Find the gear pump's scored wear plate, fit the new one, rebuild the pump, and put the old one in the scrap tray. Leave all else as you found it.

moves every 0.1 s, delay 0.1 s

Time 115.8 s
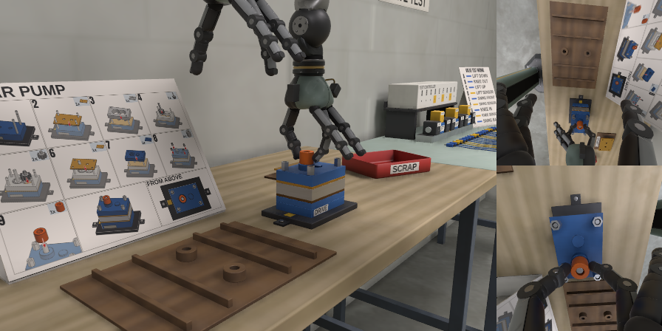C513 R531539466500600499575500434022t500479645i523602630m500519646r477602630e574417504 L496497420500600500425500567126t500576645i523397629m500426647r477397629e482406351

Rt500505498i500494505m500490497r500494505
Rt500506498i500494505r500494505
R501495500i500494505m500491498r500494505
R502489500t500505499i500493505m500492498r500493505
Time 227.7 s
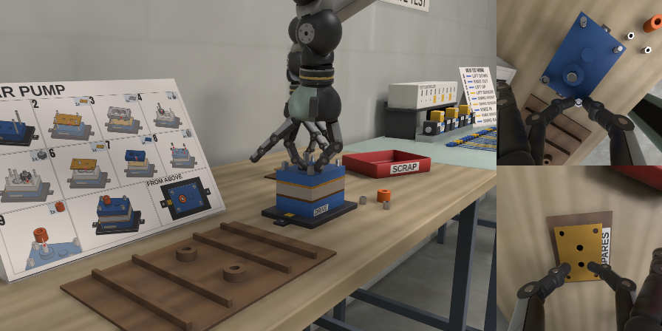C513 R537553547500600499575500434024t500478645i523603629m500520647r477602629e595438523 L532542455499599514598504481009t500513645i523399631m500487645r477396628e490423406

L501499499500481497500
L501499499500465495500
L501499499501451493500
L500499499501446492500e497514491
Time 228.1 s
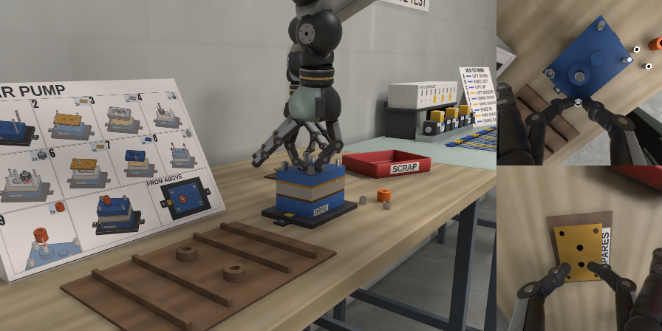C513 R536553547500600499575500434024t500478645i523603629m500520647r477602629e595438523 L532542455499599515598498522009t500512644i523399631m500486645r477396628e488428403

Re497506497 L500499499501443492500
L501499499500444492500
L501499500500444492500
L500499500501444492500
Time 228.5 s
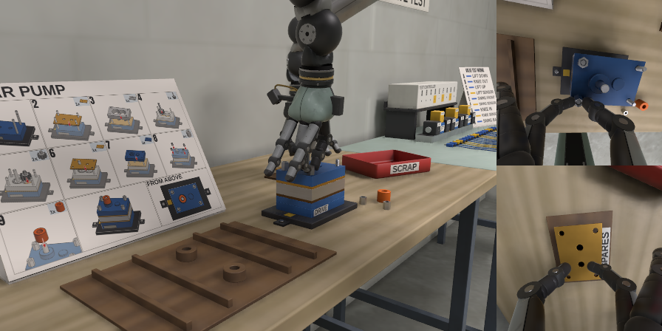C513 R537553547500600499575499434024t500478645i523603629m500520647r477602629e596439523 L532541456499599514556489582009t500513645i523399631m500487644r477396628e487432400

L500499499501444492500e499514492
L501499499500443492500
L501499499500443492500
L500499499501444493500
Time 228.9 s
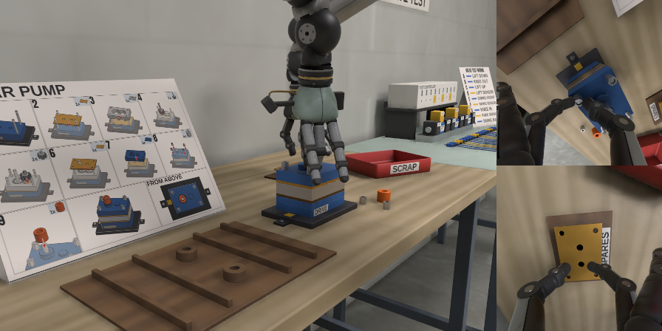C513 R536553547500600499575500434024t500478645i523603629m500520647r477602629e596439523 L531541456499599513472487595009t500513645i523399631m500487644r477396628e487439396

L500500499501443492500e500512493
L500499499501444492500
L500499499500443492500
L500499499500444492500
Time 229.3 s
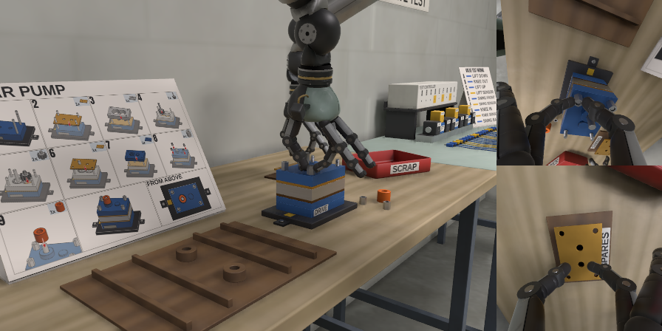C513 R537553547500600499575500434024t500478645i523603629m500520647r477602629e596439523 L530541456499599513405495531009t500513644i523399631m500487644r477396628e487446393

L501499499501443492500e501510495
L501499498501443492500e501504498
L501498498500444492500e500499501
L502499499500443492500
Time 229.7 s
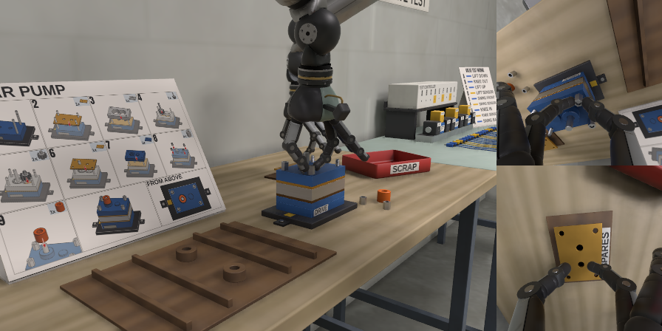C513 R536553547500600499575500434024t500478645i523603629m500520647r477602629e596439523 L530541455500599514415507448009t500512644i523399631m500486645r477396628e487449391

L502499499501443492500e500498501
L501499499501443492500
L501499499501445492500t500501501i500497497e501504498
L502499499500460494500t500502502e500499501
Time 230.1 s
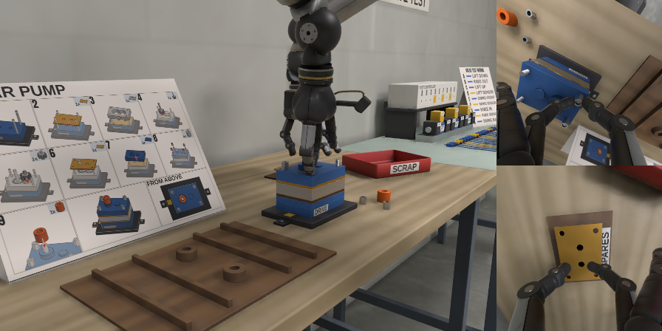C513 R536553547500600499575500434024t500478645i523603629m500520647r477602629e596439523 L531541454500599514486514402009t500512644i523399631m500486645r477396628e487450391

L502500500500476496500t500502503e499493504
L501500499500489499500
Lt500498500
Lt500496498
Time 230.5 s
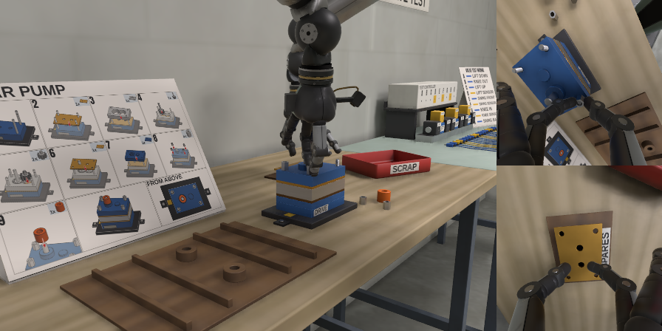C513 R537553547500600499575500434024t500478645i523603629m500520647r477602629e596439523 L531541455500599514519514403009t500515647i523399631m500489644r477396628e487448392

Lt500494496
Lt500495497i500497498m500506498
Lt500499500i500499499m500503499
L500499498t500501502i500501500m500501500
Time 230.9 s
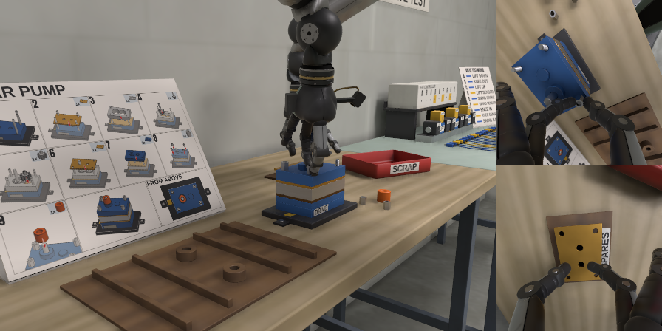C513 R536553547500600499575500434024t500478645i523603629m500520647r477602629e596439523 L531542454500599514519514403010t500514645i523398630m500487645r477396628e487448392

Lt500503501i500501501m500499500
L501498498500502500500t500503501i500502502m500499500
L500497498500506501500t500503500i500502502m500499499
L500496499500513502500t500504500i500500501m500498500
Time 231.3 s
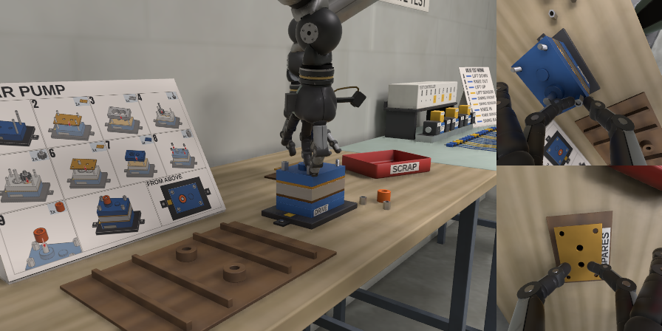C513 R537553547500600499575500434024t500478645i523603629m500520647r477602629e596439523 L531541454500599514516514402014t500516647i523399631m500485645r477396628e487448392

L500495499500530504500t500506499i500498499m500494500
L501496500500547506500i500498498m500493501r500501501e498486505
L500499500500554508500t500503499m500495502e499485507
L500503500500555508500t500500499m500499501
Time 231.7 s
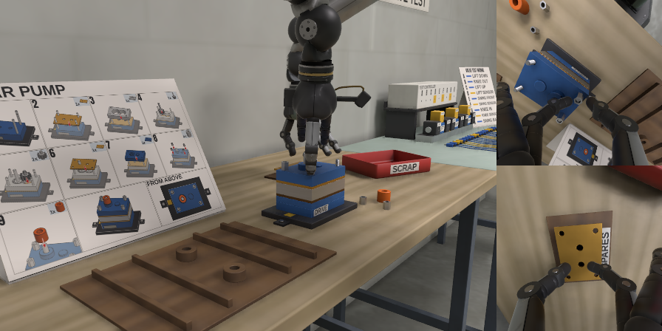C513 R536553547500600499575500434024t500478645i523603629m500520647r477602629e596439523 L531540454500599514464513408024t500521646i523399630m500479645r477397628e486443394

L500504500500556508500i500499499m500501501
L500502500500556508500m500502500e500487507
L501500499499556508500m500502500
L501499500499554508500
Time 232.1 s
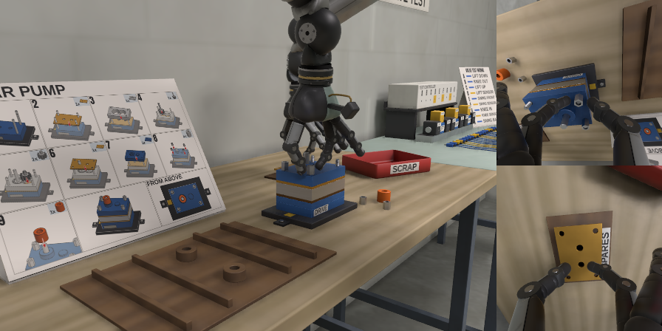C513 R536553547500600499575500434024t500478645i523603629m500520647r477602629e596439523 L530541455500599514406504466024t500521645i523398629m500480646r477397629e486438397

L501499500500555508500
L500500500500555508500e502484509
L500499500500555508500
L501499500499555508500
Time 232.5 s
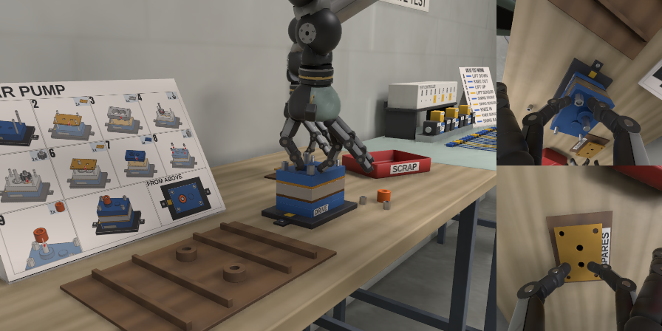C513 R536553547500600499575500434024t500478645i523603629m500520647r477602629e596439523 L531541456499599514413492548023t500521645i523398629m500481646r477397629e487431401

L501499499499555508500
Re496501497 L500499499500555507500e503484508
L501499499500555507500
L502499499500554508500
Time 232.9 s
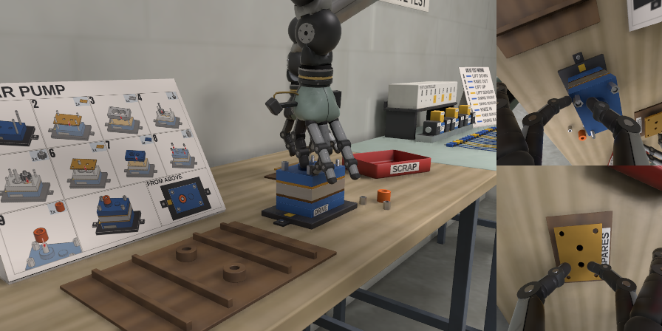C513 R536553547500600499575500434024t500478645i523603629m500520647r477602629e596439523 L531541456499599514479486597022t500520645i523398629m500481646r477397629e489425404

L502499499500555508500e502495505
Re497503497 L502500499499556508500e500500501
L502500499499556508500e500503500
L502499498500556508500e500500501
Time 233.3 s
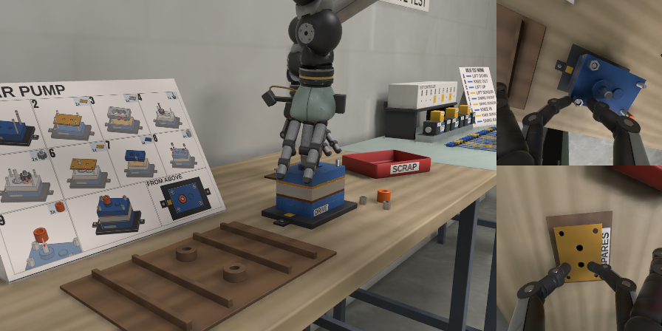C513 R537553547500600499575500434024t500478645i523603629m500520647r477602629e596439523 L532541456499599514560489580022t500520645i523398629m500481646r477397629e490423406

L502499498500555508500e499502498
L501499498500555508500
L500500498499555508500
L500500499500553507500
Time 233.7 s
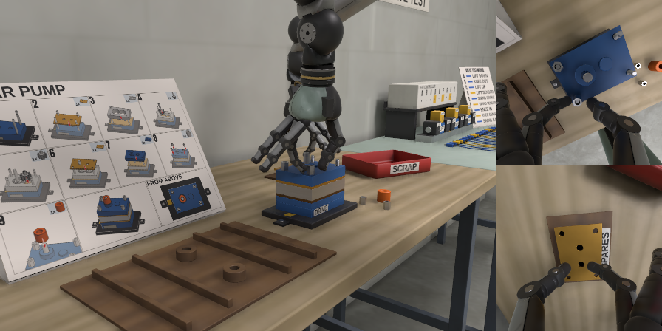C513 R536553547500600499575500434024t500478645i523603629m500520647r477602629e596439523 L533541455499599515600500508022t500520645i523398629m500481646r477397629e491421407

L500499499500538505500
L500499498500521503500
L500499499500509502500
hold
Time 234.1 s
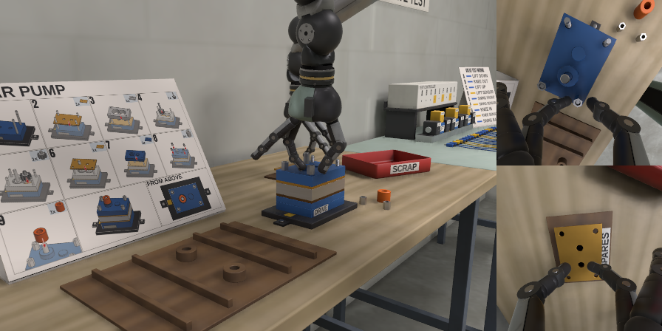C513 R537553547500600499575500434024t500478645i523603629m500520647r477602629e596439523 L532542454500599515591506460022t500520645i523398629m500481646r477397629e492418409

hold
Lt500493500i500499499m500504501r500499499
Lm500510497
hold
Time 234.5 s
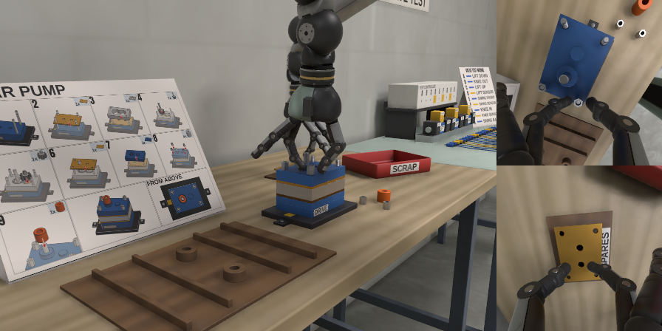C513 R537553547500600499575500434024t500478645i523603629m500520647r477602629e596439523 L532541454499599515591507460014t500516645i523397629m500484646r477397628e492418409

Lm500510496
Lt500498500m500509496
Lt500497500m500509496
Lt500495499
Lt500494499
Lt500493498
hold
Lt500494497
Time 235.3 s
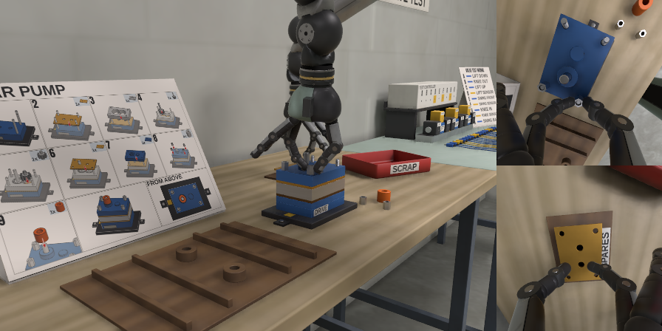C513 R536553547500600499575500434024t500478645i523603629m500520647r477602629e596439523 L532542454499599515591507460009t500512645i523397628m500486645r477396628e492418409

hold
L501499499500499500500
L501499499500492499500
L501499499500481497500
L501499499501466495500
L501499499501453493500e494513492
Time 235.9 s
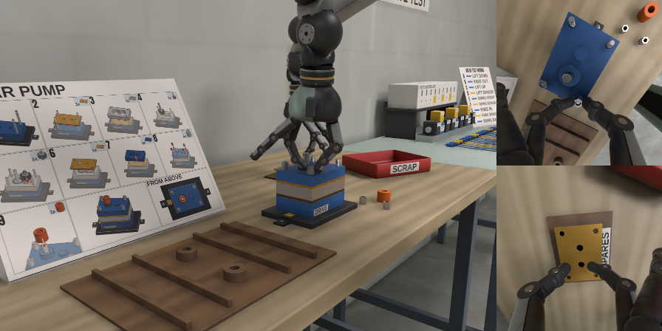C513 R537553547500600499575500434024t500478645i523603629m500520647r477602629e596439523 L532542455499599515598504480009t500512645i523397628m500486645r477396628e490421407

L500499499500447492500
L500498499500446493500
L500499499500447493500
L501499499501447493500
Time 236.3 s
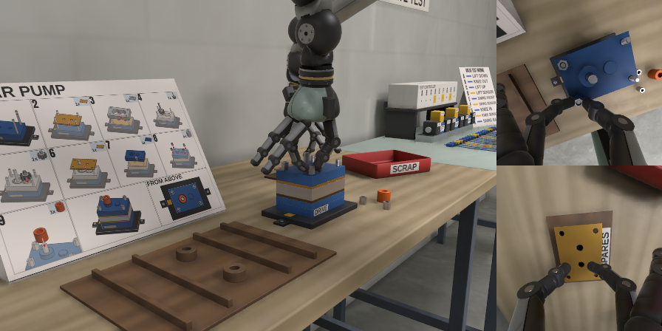C513 R536553547500600499575500434024t500478645i523603629m500520647r477602629e596439523 L532541455499599514582493556009t500513645i523397628m500487645r477396628e488427403

L501499499501445493500e497513493
L501499499501445492500
L500499499500445492500
L500499499500446492500
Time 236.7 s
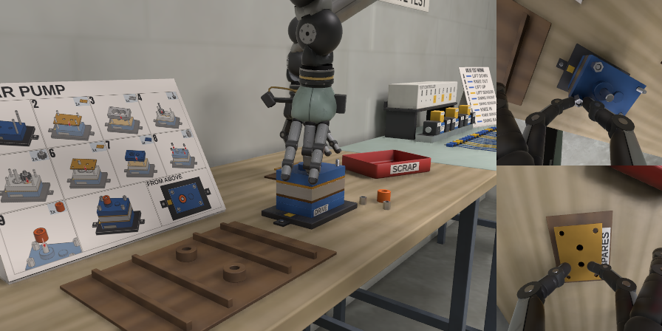C513 R536553547500600499575500434024t500478645i523603629m500520647r477602629e596439523 L532541456499599514513486598009t500513645i523397628m500487644r477396628e487434399

L500499499501445493500
L500499499501445493500e499512494
L500499500500446492500
L500499500500446492500
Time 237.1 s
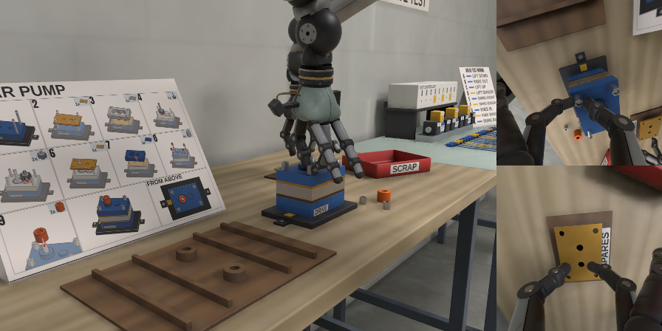C513 R537553547500600499575500434024t500478645i523603629m500520647r477602629e596439523 L531541456499599513435489575009t500513645i523397628m500487644r477396628e486440396

L500499500501446493500
L501499500501446493500e501512495
L501498500501446493500
L501499500500445492500
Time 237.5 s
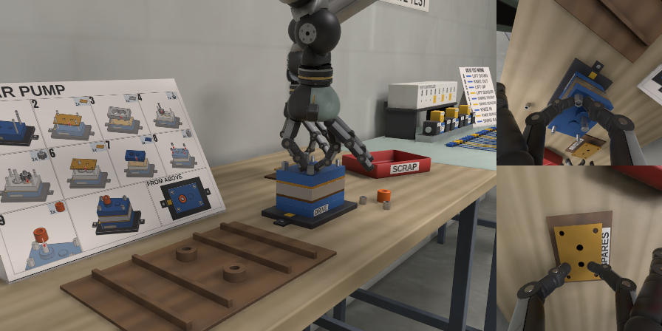C513 R536553547500600499575500434024t500478645i523603629m500520647r477602629e596439523 L530541456499599513400499502009t500513645i523397628m500487645r477396628e487446393

L501499500500446492500e501511495
L502498499501446493500
L502499499501446493500e500500500
L502499499501446492500e499497500
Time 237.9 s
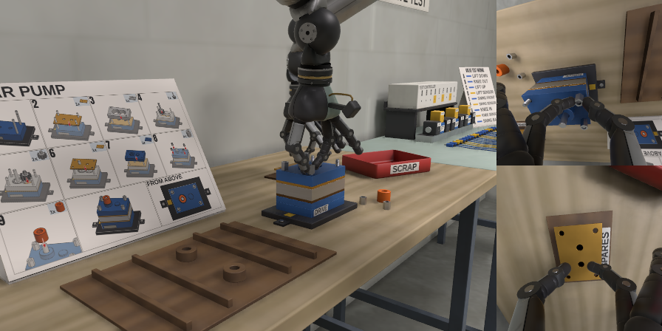C513 R536553547500600499575500434024t500478645i523603629m500520647r477602629e596439523 L530541455500599513431510428009t500513645i523397628m500487645r477396628e487449392

L502498499501446492500e500501499
L502499499500448492500t500499500e500498501
L502499499500462494500
L501499499500475497500
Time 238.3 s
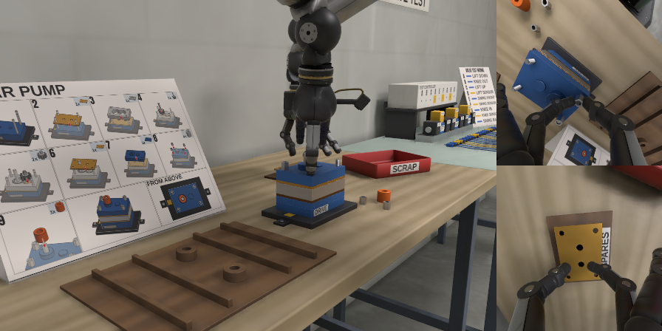C513 R536553547500600499575500434024t500478645i523603629m500520647r477602629e596439523 L531541454500599514503514401009t500514645i523397628m500487645r477396628e487448392

L501500498500489499500t500498499
Lt500496499
L501499498t500495498
L501499498500500500500
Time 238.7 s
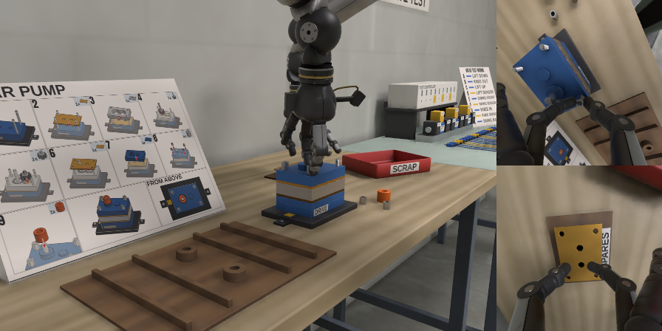C513 R537553547500600499575500434024t500478645i523603629m500520647r477602629e596439523 L531541455500599514518514403009t500515646i523397628m500488644r477396628e487449391

hold
Lt500499500m500506498
Lm500502499
Lt500501500m500499500
hold
L500500499500501500500t500501500
L500498499500506501500t500502500m500499500
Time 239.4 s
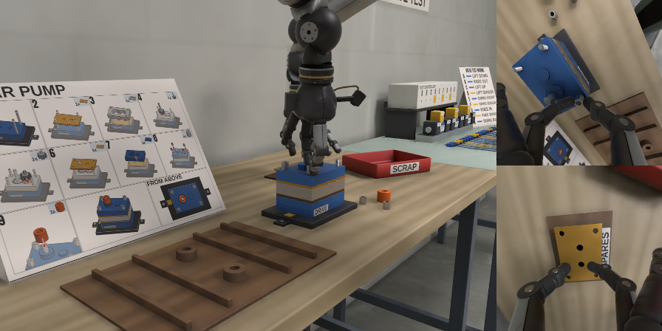C513 R537553547500600499575500434024t500478645i523603629m500520647r477602629e596439523 L531541454500599514518514403012t500515646i523397628m500486645r477396628e487449391

L501496500500514502500t500504500m500497500
L501495500500531504500e497487504
L500496500500546506500m500497500
L499499500500553508500t500503500m500498501
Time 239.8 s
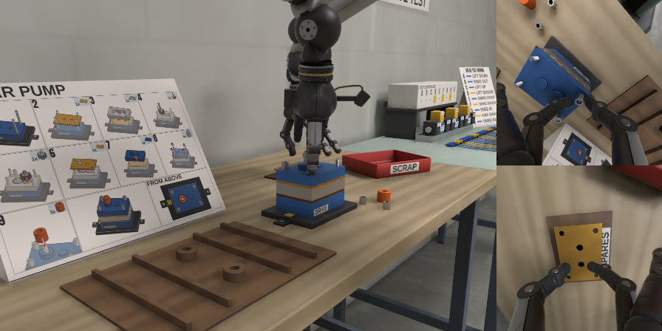C513 R536553547500600499575500434024t500478645i523603629m500520647r477602629e596439523 L531540455500599514474513404018t500519646i523397628m500483645r477396628e486445393

L500503499500556508500i500501501m500498501r500501501
L500504499500556508500t500502499m500499501e501490507
L500502499500556508500e500487507
L500500500500555508500m500500501
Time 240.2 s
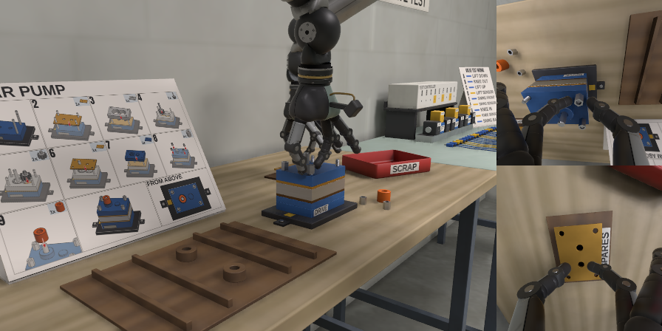C513 R536553547500600499575500434024t500478645i523603629m500520647r477602629e596439523 L530541455500599513410506457022t500521645i523397629m500481646r477397629e486440395

L500499499499555508500
L501499499499555508500e501485509
L502499500500556508500
L502499499500555507500
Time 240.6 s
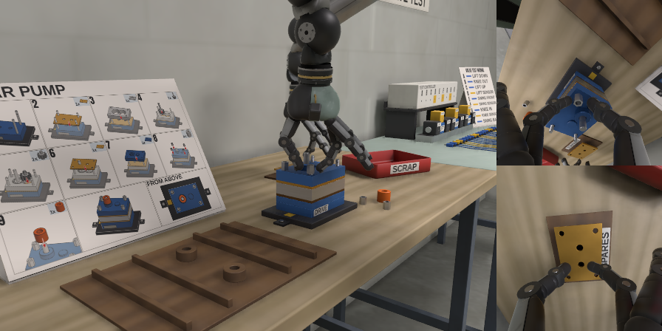C513 R536553547500600499575500434024t500478645i523603629m500520647r477602629e596439523 L531541456499599513408494539022t500521645i523398629m500481647r477397629e487434399

L501499499499554507500e503486509
L501499499500554508500
L501499499500555508500
L502499499500555508500e504484510
